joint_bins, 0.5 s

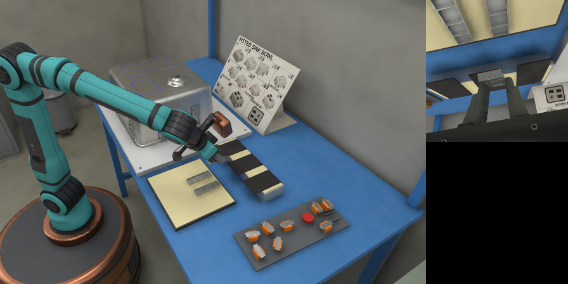R joints 63 -1 107 36 54 -67, 453 -543 80, 60 -13 -79, 22 98 0, 25. Base. Camera -126 -1105 794, 55 56 -63, 71 -70 0

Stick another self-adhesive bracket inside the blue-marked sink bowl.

74 143 96 50 169 222 3 128 128 128
